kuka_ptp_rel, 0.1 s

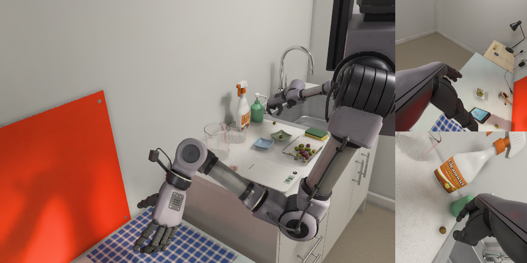R joints -13 52 69 31 -20 2, 380 -732 70, 4 -39 -92, 99 -10 9, 10, tips 15 29 125, 22 64 126, 5 43 74, -11 40 66, -27 38 59. L joints 12 5 110 -32 -99 127, 504 412 267, 72 10 -69, 43 -84 32, 96, tips 15 12 123, 26 -105 124, 5 -106 125, -16 -106 122, -40 -102 103. Torso joints 750. Base. Camera 99 924 851, 36 -81 -47, -93 -37 -7

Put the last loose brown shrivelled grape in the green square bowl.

R: PTP_REL {A1 0.78, A2 -0.22, A3 -0.97, A4 1.12, A5 0.17, A6 -1.70}
L: PTP_REL {A1 -0.01, A2 -0.12, A3 -0.01, A4 -0.08, A5 0.03, A6 0.00}
